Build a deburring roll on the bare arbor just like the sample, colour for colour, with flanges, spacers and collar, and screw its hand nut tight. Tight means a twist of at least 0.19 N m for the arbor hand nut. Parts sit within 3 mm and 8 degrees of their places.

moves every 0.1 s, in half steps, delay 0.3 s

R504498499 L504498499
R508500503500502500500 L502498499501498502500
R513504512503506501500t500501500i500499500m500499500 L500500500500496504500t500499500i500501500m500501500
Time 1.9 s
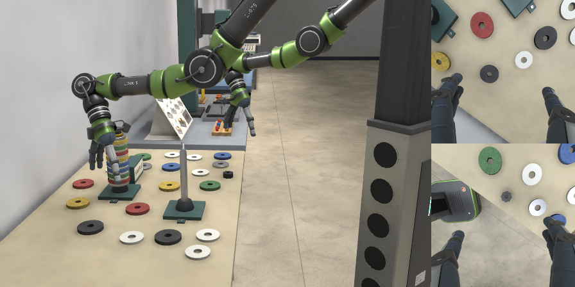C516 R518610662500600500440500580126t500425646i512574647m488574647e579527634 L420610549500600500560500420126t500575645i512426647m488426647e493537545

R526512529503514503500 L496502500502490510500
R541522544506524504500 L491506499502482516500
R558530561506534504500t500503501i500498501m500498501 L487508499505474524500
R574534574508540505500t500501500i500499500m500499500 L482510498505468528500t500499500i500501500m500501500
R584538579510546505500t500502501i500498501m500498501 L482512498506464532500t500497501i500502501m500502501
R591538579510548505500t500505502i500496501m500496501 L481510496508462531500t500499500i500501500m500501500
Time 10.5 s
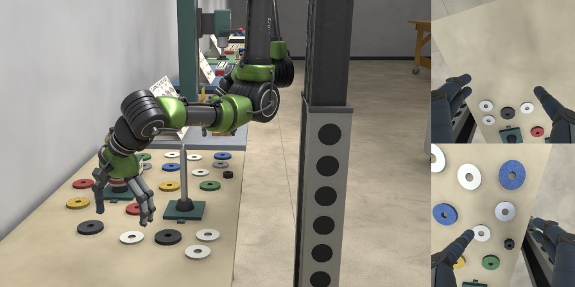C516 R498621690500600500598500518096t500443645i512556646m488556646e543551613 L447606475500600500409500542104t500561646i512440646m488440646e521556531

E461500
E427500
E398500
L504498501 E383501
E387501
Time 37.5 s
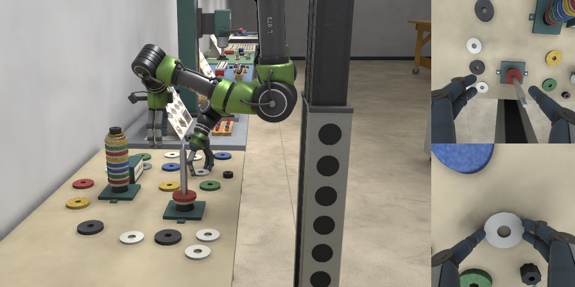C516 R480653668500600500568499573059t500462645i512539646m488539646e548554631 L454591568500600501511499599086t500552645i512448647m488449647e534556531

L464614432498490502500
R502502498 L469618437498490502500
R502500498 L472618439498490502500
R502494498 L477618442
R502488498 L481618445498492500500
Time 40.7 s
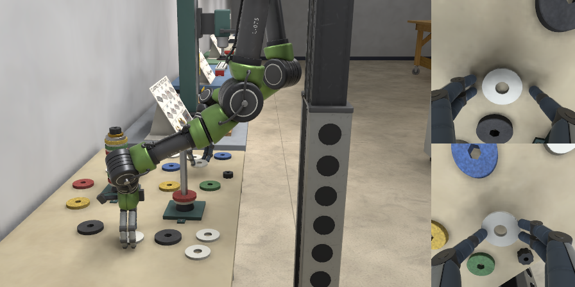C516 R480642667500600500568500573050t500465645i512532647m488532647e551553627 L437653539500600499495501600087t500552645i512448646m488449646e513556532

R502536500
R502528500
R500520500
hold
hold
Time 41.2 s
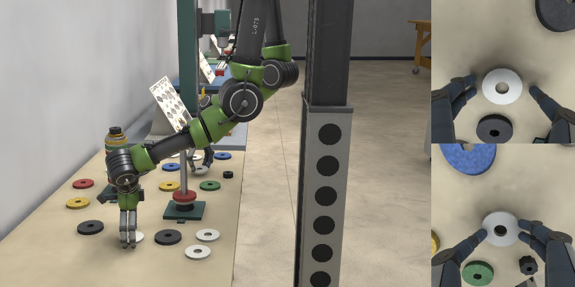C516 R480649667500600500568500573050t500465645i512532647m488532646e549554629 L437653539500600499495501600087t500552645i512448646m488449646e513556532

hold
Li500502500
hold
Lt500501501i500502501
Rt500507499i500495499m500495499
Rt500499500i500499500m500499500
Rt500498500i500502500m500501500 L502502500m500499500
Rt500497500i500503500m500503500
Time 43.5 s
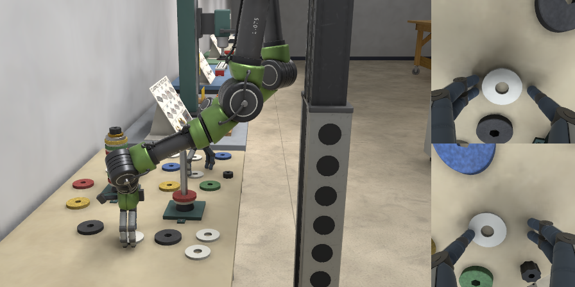C516 R480651668500600500568500573087t500443645i512548647m488548647e548554630 L437653539500600500495500600080t500549645i512453646m488452646e513556532

R502512498t500503500
Rt500504501
Rt500504501 Lt500501500
Rt500504501 Lt500502500i500496501m500497501
Rt500505501 Lm500496501
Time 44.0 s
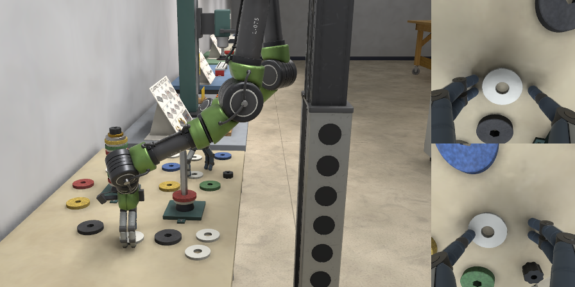C516 R479652667499600499568501573087t500445645i512549647m488549647e548554631 L437653539500600500495500600082t500551645i512452646m488452646e513555532

Lt500501500i500496501
Rt500505502 Li500497500m500497500
R504508501m500501500 Li500497500m500497500
R504504501t500505502
R504498501i500502500m500502500
R504488501
R502480498
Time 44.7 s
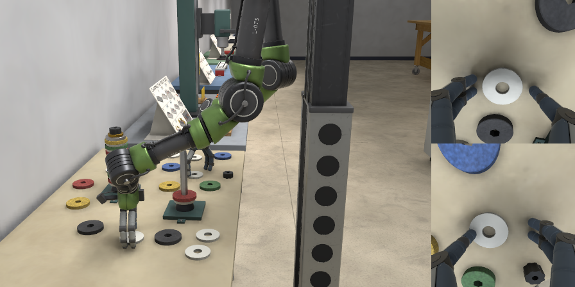C516 R479652667498600498568502573085t500446645i512549647m488549647e548554631 L437653539500600499495500600086t500552645i512449647m488449647e513556532

R496478491t500503500
R488480482t500499499 Lm500499500
R483486477t500498499
R480494476t500497499 Li500499500
R481506478 Lm500500499
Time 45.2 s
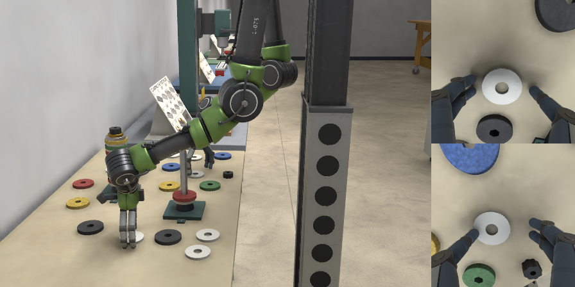C516 R479650667500600499568501573082t500451647i512550647m488550647e549554630 L437653539500600499495501600088t500552645i512448647m488448647e513556532

R486516483 Lm500500499
R491522488 Lm500501500
R496524493
R499520496
R502514498 Li500499500
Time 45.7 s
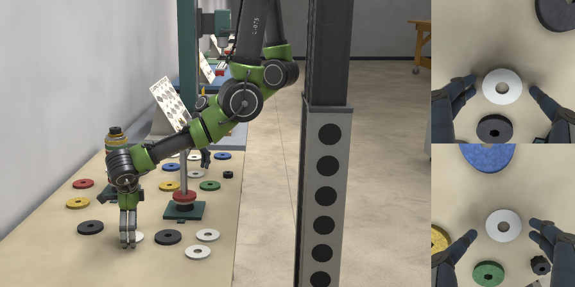C516 R475649662500600500568500573085t500448645i512550647m488550647e550554632 L437653539500600499495501600087t500552645i512448647m488448646e513556532

Li500499500
R502504500 Li500500501
Li500500501
Li500500501
Rm500501500 Li500500499
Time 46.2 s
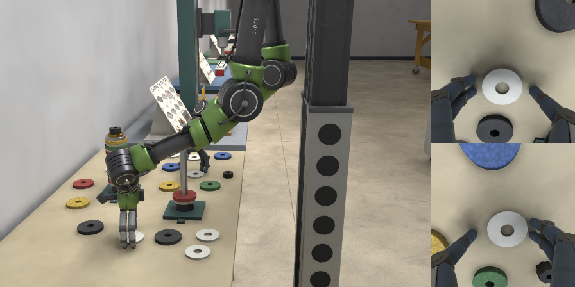C516 R475653661500600500568500573086t500448645i512551647m488550647e549554633 L437653539500600499495501600087t500552645i512448646m488448646e513556532

Ri500501500
R502502502t500501500i500499500m500499500
R505500505t500505500i500496500m500496500
R506500507t500506500 Li500500501
Ri500496500m500496500
R503500503t500505500i500495500m500495500
R502500502t500505500i500495500m500495500
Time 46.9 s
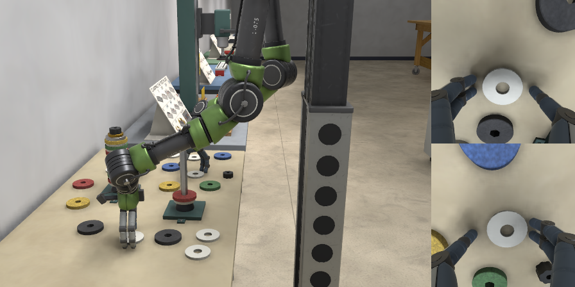C516 R475653662501600500568499573084t500449645i512550646m488550646e549554633 L437653539500600500495500600087t500552645i512449646m488449646e513556532

Ri500495500m500495500
Rt500504500i500495500m500495500
Rt500504500i500495500 Li500501500
Rt500502500i500497500m500498500 Lm500501501
Rt500503500i500496500m500496500
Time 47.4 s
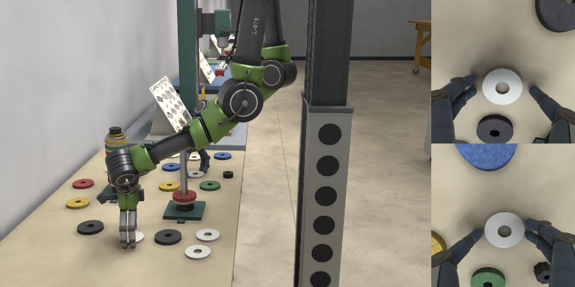C516 R475653662500600500568500573068t500458645i512543646m488543646e549554633 L437653539500600499495501600087t500552645i512448647m488448646e513556532

Rt500504500i500496500m500495500
Ri500495500
Rt500504500m500495500
hold
Rt500504500i500496500 Lm500501500
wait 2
R502500500
R502496500
R502494500
R500490500
R500484500
R500480500
R502478500 Lm500502500
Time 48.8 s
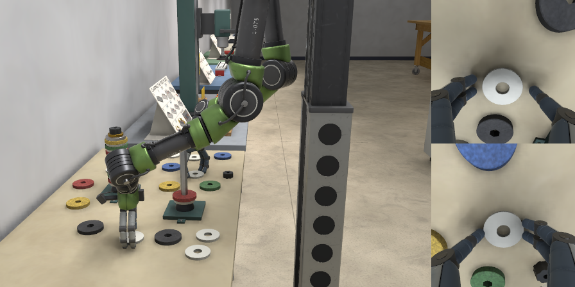C516 R475652662500600500568500573061t500461646i512539646m488539647e549554633 L437653539500600499495501600087t500552645i512449646m488449647e513556532

R502478500
R502482500 Li500500501
hold
hold
Li500499500m500500501
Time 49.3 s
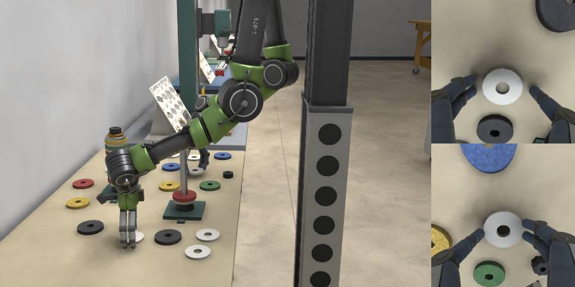C516 R475648662500600500568500573061t500461646i512539646m488539647e550554632 L437653539500600499495501600087t500552645i512449646m488449646e513556532

Lm500499500
hold
R500496500
R500492500
R500484500 Lm500498500
R502472498
R499458496
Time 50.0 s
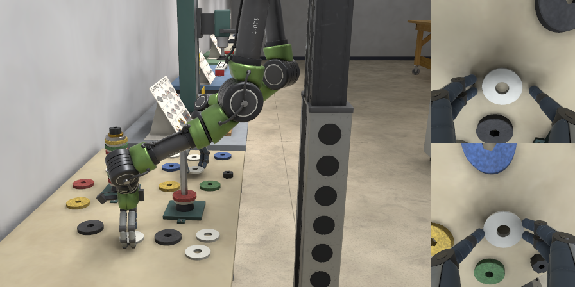C516 R475647662500600500568500573061t500461646i512539646m488539647e551554631 L437653539500600499495501600086t500552645i512448647m488450646e513556532

R496446491500498500500
R488434482500496500500
R480424474500494500500 Li500500501m500498500
R473416463500490500500
R467410452500488500500
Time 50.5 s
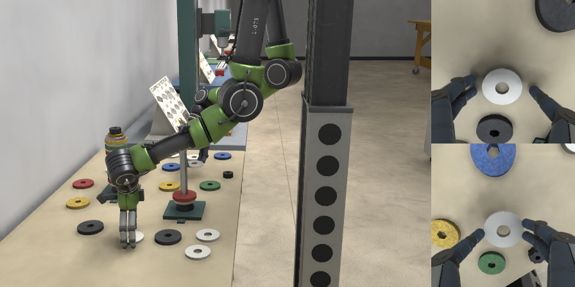C516 R475640662500600500568500573061t500461646i512539646m488539647e553553630 L437653539500600499495501600087t500552645i512448647m488449646e513556532

R465408444500488500500 Lm500501500
R463408439498488500500 Lm500501500
R465410434498486500500
R466412432498486500500 Li500500499
R470414429500486500500
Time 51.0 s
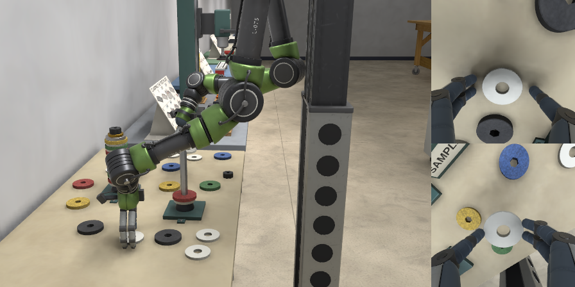C516 R468623653500600501563499578061t500461646i512539646m488539647e557552633 L437653539500600499495501600087t500552645i512449647m488448646e513556532

R473416424498484500500
R478420419498484500500
R482424412498484500500
R487432405498484500500
R492440399498482500500
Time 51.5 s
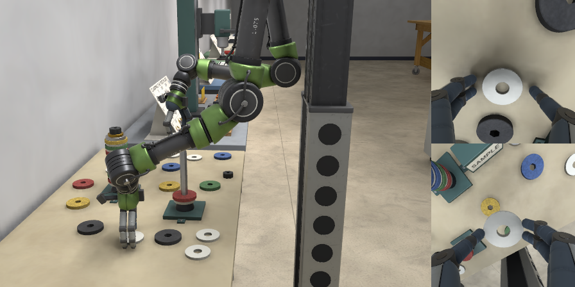C516 R462606639500600501554499584061t500461646i512539646m488538647e557553639 L437653539500600500495500600087t500552645i512449646m488448646e513556532

R498452394498482500500 Li500500501m500501501
R506464390498482500500
R513474386498482500500
R521484384498480500500
R528492387500480500500
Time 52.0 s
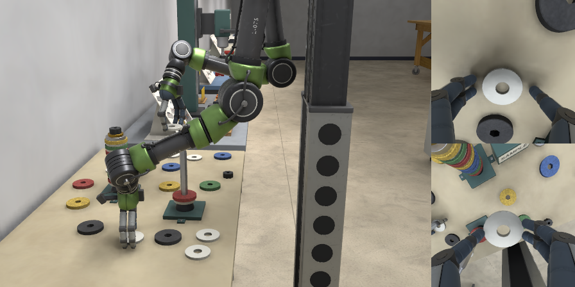C516 R459594620500600500544500590061t500461646i512539646m488538647e551554645 L437653539500600500495500600087t500552645i512449646m488448646e513556532

R535496392498482500500
R539498401498482498500 Lm500501500
R542498413498484498500
R540500425498486500500
R535500439498490500500
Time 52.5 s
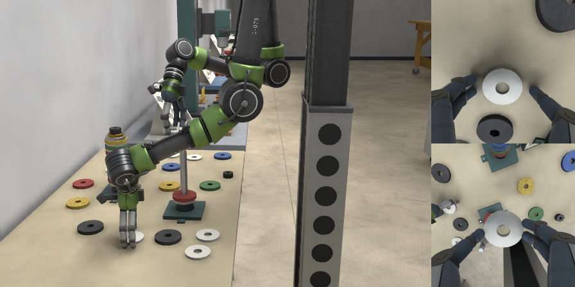C516 R464591597500600501532499595061t500461646i512539646m488538647e545555649 L437653539500600499495501600087t500552645i512449647m488448647e513556532

R529500455498492500500 Lm500501500
R520500469
R514500482500496500500
R508500490
hold
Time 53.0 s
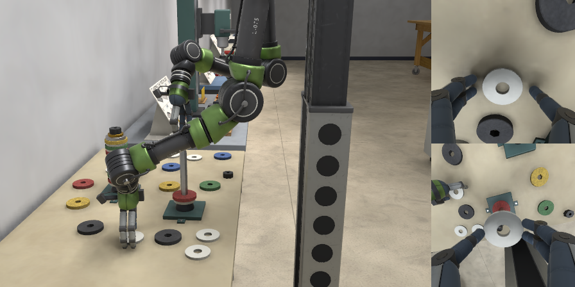C516 R470591584500600500524500597061t500461646i512539646m488538647e542556650 L437653539500600499495501600087t500552645i512449647m488449647e513556532

hold
hold
R502504500
R502508500 Li500499500
R502514500
R502520500
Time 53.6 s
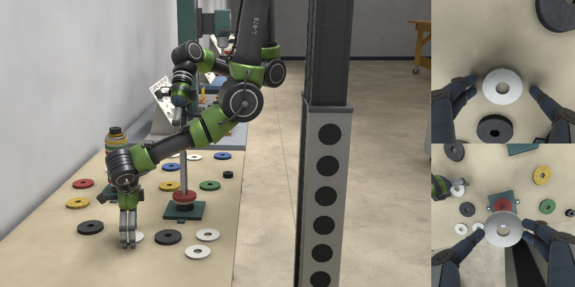C516 R471591582500600500523500597061t500461646i512539646m488538647e542556650 L437653539500600499495501600087t500552645i512449647m488449647e513556532

R502522502 Lm500502500
R502524502
R502524500
R500524500
R502524500
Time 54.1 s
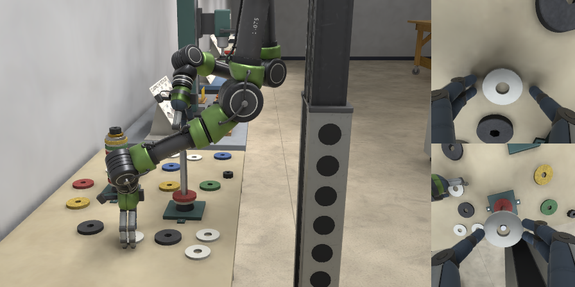C516 R471594582500600500522500597061t500461646i512539646m488538647e542556651 L437653539500600499495501600087t500552645i512449647m488449647e513556532

R500522500
R502524500
R502524500 Lm500501500
R502524500
R502524500
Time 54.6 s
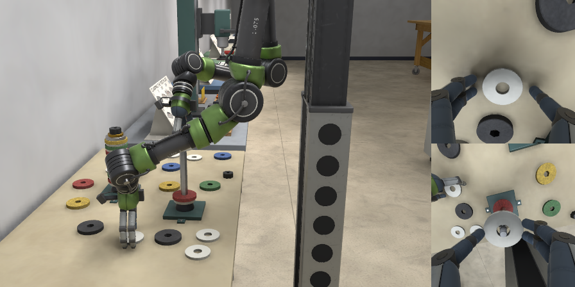C516 R471599582500600500523500597061t500461646i512539646m488538647e543555651 L437653539500600499495501600086t500552645i512449647m488449646e513556532

R502534500
R502542500
R502550500 Lm500500501
R502550500
R502542500
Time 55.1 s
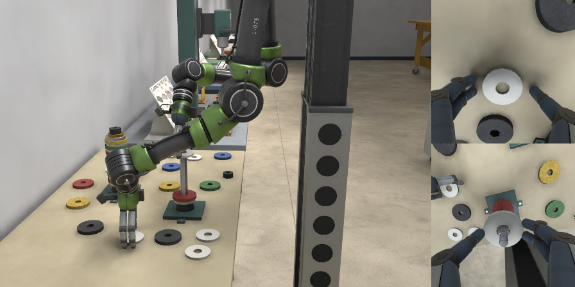C516 R471605582500600500523500597061t500461646i512539646m488538647e543555652 L437653539500600499495501600086t500552645i512449646m488449646e513556532

R502532500
R502522500
R502516500
hold
hold
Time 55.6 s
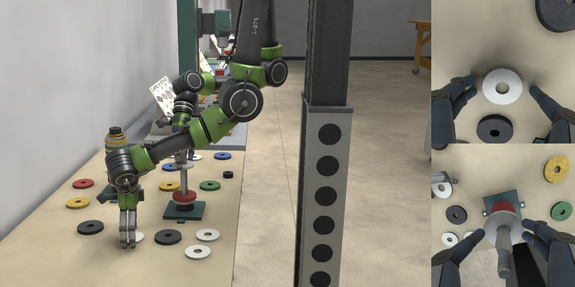C516 R471614582500600500523500597061t500461646i512539646m488538647e543555652 L437653539500600499495501600087t500552645i512448647m488449647e513556532

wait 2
Rt500502500i500498500m500498500
Rt500499500i500500501m500500501 Li500501500
Rt500498500i500502500m500502500 Lm500499500
Rt500497500i500503500m500503500
Rt500493500i500507500m500507500
Rt500490500i500510500m500510500
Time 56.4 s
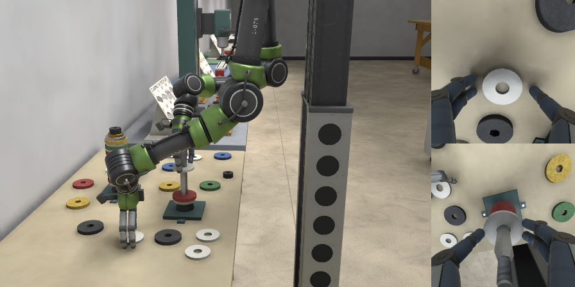C516 R471616582500600500523500597061t500460646i512539647m488539647e543555652 L437653539500600499495501600087t500552645i512448647m488449647e513556532

hold
hold
hold
hold
hold
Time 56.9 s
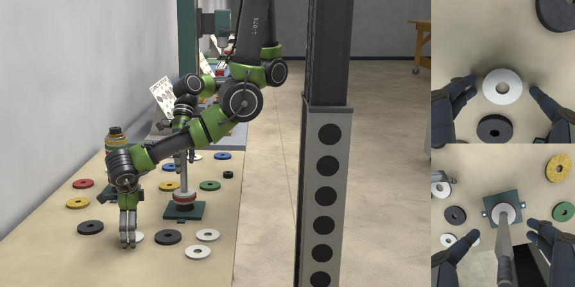C516 R471616582500600500523500597080t500451646i512548647m488548647e543555652 L437653539500600499495501600087t500552645i512449647m488449647e513556532

hold
R502492502
R502480502 Lm500498500
R502458500
R502436500
R502410500
R502390502t500499500m500501500
R500382510
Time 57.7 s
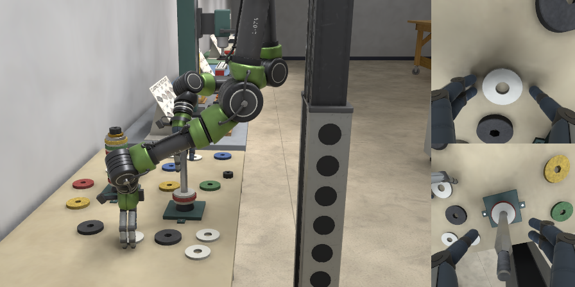C516 R471613582500600500523500597083t500450646i512550647m488550647e544555652 L437653539500600499495501600087t500552645i512448647m488449647e513556532

R498388527t500497500i500503500m500503500
R497430560500498498500 Li500501500
R500478592500496498500t500495500i500505500m500505500
R508506617502494500500
R519514627502494500500t500497500i500503500
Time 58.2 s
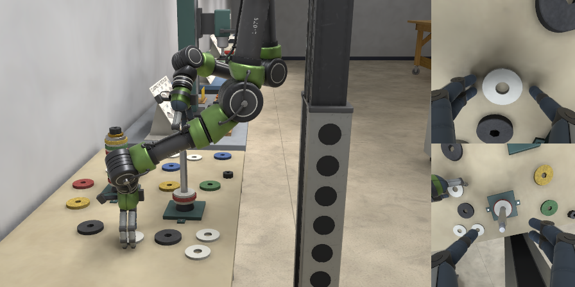C516 R471593583499600500523500597085t500448646i512550647m488551647e543555651 L437653539500600499495501600087t500552645i512448647m488449647e513556532

R530524624502494500500
R539540616500494500500 Lm500498500
R541564601
R542586587502496500500 Li500502501
R543602572502496500500
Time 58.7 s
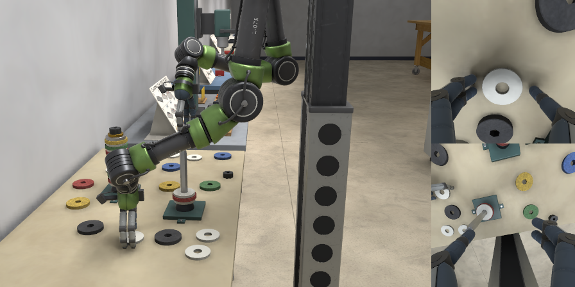C516 R473591605500600499519501598094t500444646i512555647m488555647e555553652 L437653539500600499495501600087t500552645i512448646m488449646e513556532

R543612562
R543616554502496502500
R544618549 Lm500501500
R543620546
R542620540500498500500
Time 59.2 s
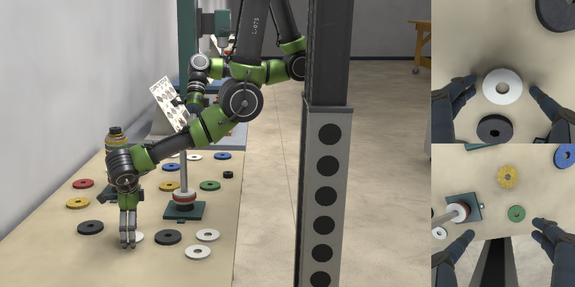C516 R481608622501600499516501599095t500444646i512555647m488555647e569549646 L437653539500600499495501600087t500552645i512449647m488447647e513556532

R533618529
R525610519
R515598511 Li500501500
R507586505
R504570501
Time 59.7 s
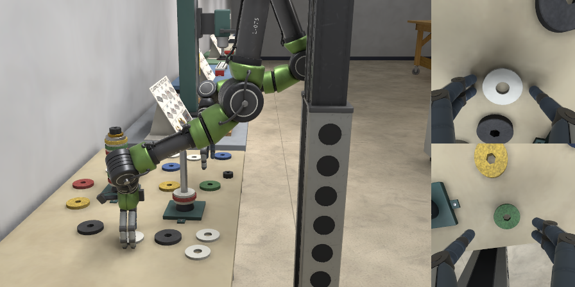C516 R489632631500600499514501599095t500444646i512555647m488555647e572548639 L437653539500600499495501600087t500552645i512449647m488448647e513556532

R502556502
R502540502 Lm500501500
R502526500
R500514500
hold
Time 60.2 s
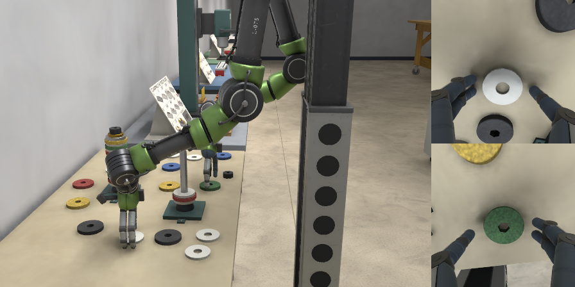C516 R490649633500600499514501599095t500444646i512555647m488555647e566550638 L437653539500600499495501600087t500552645i512449647m488448646e513556532

R502502500
hold
Lm500502500
Rm500501500
hold
Ri500501499m500501499
hold
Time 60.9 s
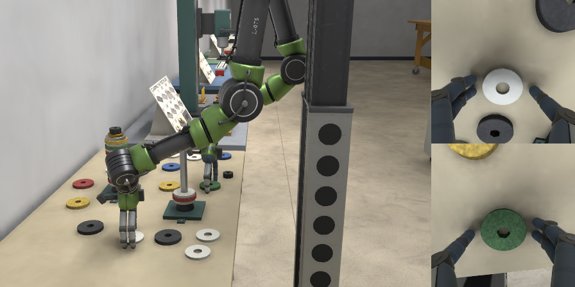C516 R490653633500600500514500599095t500444646i512556647m488556647e565551638 L437653539500600499495501600086t500552645i512449646m488449646e513556532

R502502502 Lm500501501
hold
Ri500500501
Rm500500501
Ri500500501
Lm500500501
Rt500504500i500495500m500495500
Ri500496500m500496500
Ri500496500m500496500 Li500499500m500499500
Rt500504500i500495500m500495500
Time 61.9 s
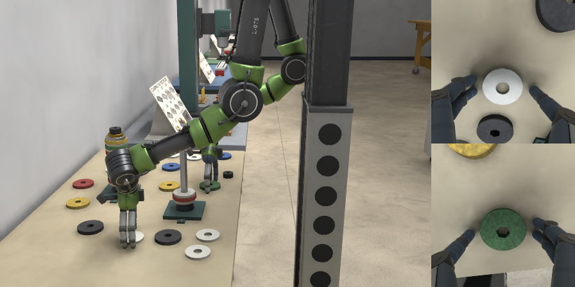C516 R491653633500600500514500599095t500444646i512556647m488556647e565551638 L437653539500600499495501600086t500552645i512449647m488449647e513556532

Rt500504500i500495500
Rt500504500i500495500m500495500
Rt500504500i500494500m500495500
Rt500504499i500494500m500494500
Rt500504499i500494500
Rt500505500i500494501m500494501
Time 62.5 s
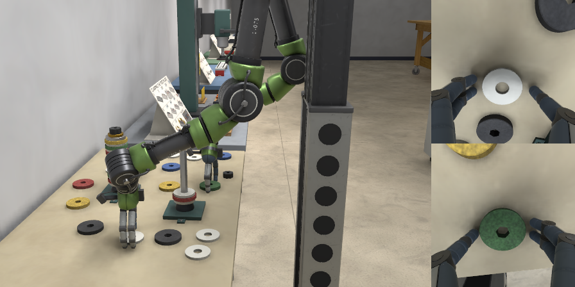C516 R491653633500600500514500599083t500451646i512551646m488551646e565551638 L437653539500600499495501600086t500552645i512449647m488449647e513556532

Rt500506500i500494500m500494500
Ri500494500 Li500499500
Rt500500501i500499500m500499500
Rt500504500i500497500m500498500 Lm500500499
R502500498t500509499i500494500m500495500
R502496498t500512499i500492500m500492500
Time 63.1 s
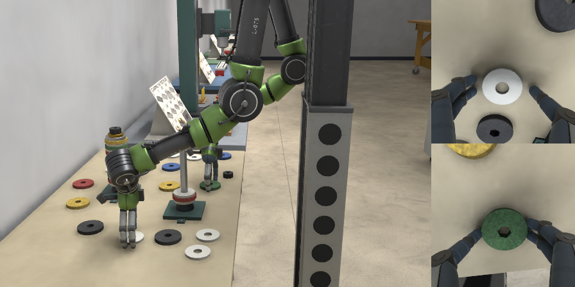C516 R491653633500600500514500599072t500456645i512545646m488545646e565551638 L437653539500600499495501600086t500552645i512449647m488449647e513556532

R502488498i500491500 Li500498500
R500474500i500490500m500490500 Lm500500501
R498460500t500510499
R498444498
R497430497
R494414491
R489398486500502500500
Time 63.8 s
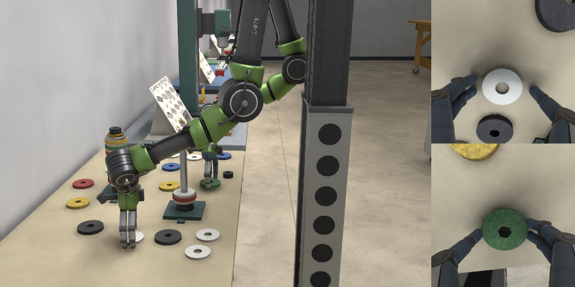C516 R491650633500600499514500599069t500458645i512545646m488545647e566550638 L437653539500600499495501600087t500552645i512449646m488449646e513556532

R483386477500504500500
R477380470500506500500
R476376465500506500500
R473376463500506500500
R470378458500508500500
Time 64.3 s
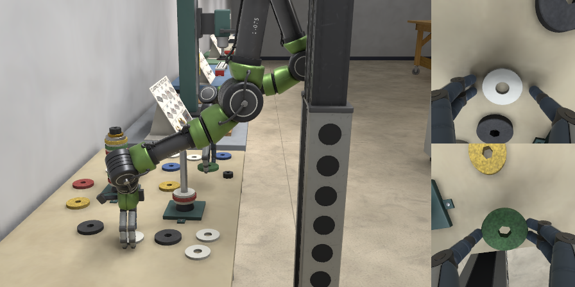C516 R489632631500600500515500599069t500458645i512545646m488545647e572548639 L437653539500600499495501600087t500552645i512448647m488449647e513556532

R467382452500508500500 Li500500501
R465386444500508500500 Li500500501
R465394434500510500500 Li500501500
R461414417498512500500
R460438398498514500500
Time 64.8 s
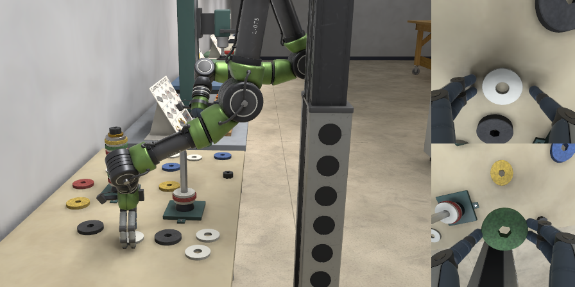C516 R483607623500600500520500598069t500458645i512545646m488545647e572548646 L437653539500600499495501600087t500552645i512448647m488449647e513556532

R462464386498514500500
R468482378498514500500 Lm500499500
R478492384498514500500
R488496392498514500500
R494498411
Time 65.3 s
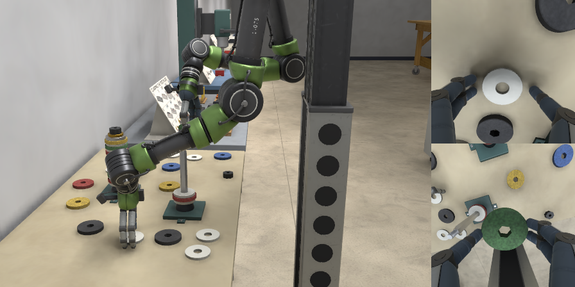C516 R475591607500600501528500596069t500458645i512545646m488545647e558552654 L437653539500600499495501600087t500552645i512448647m488449647e513556532

R500500428498508500500
R501498449
R502498465498504500500 Li500501500
hold
hold
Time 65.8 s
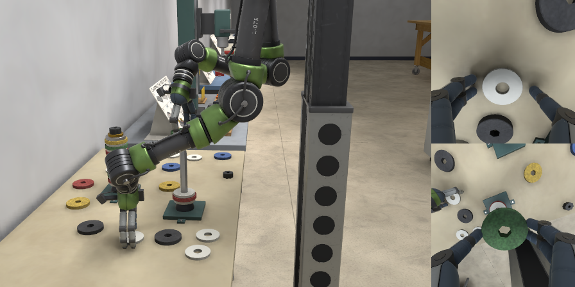C516 R471591586500600500536500593069t500458645i512545646m488544647e545555653 L437653539500600499495501600087t500552645i512448646m488449647e513556532

hold
hold
R502504500
R502508500500502500500
R502516500
R502520500
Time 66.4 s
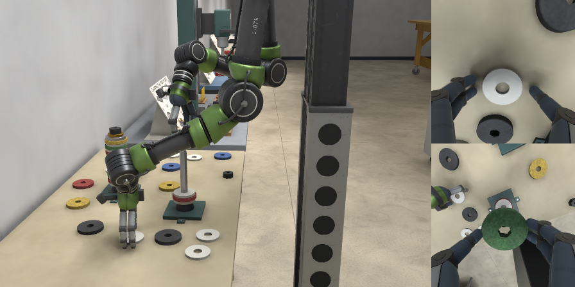C516 R471590582500600500537500593069t500458645i512545646m488544647e542555652 L437653539500600499495501600087t500552645i512449646m488449647e513556532

R502522500
R502522500
R502522500
R502524500 Li500501501
R502524502
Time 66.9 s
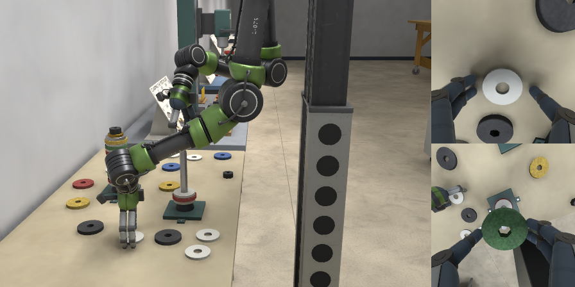C516 R471594582500600500538500592069t500458645i512545646m488544647e543555652 L437653539500600499495501600087t500552645i512449646m488449647e513556532

R502524502
R502524500 Lm500499500
R502524500
R502524500
R502526500
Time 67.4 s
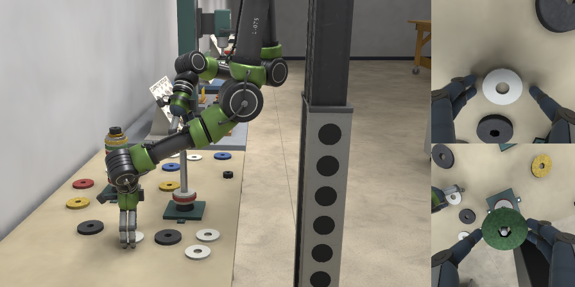C516 R471598582500600500538500592069t500458645i512545646m488544647e544555653 L437653539500600499495501600087t500552645i512449647m488449647e513556532

R502534500
R502544502 Lt500497500i500504500m500504500
R502550502 Lt500496500i500502500m500503500
R502552502 L502500502t500492500i500506500m500506500
R502544502 Lt500487500i500510500m500510500
